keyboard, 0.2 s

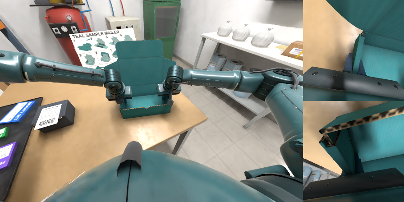R 77 411 423, -7 92 38, -99 -1 -16, 9. L -156 410 389, -6 93 37, 99 0 15, 9. Base. Camera 433, 0 72 69, 100 0 0

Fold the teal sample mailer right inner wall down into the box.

R> d1 r3 s1 z15 L> r3 s1 z15
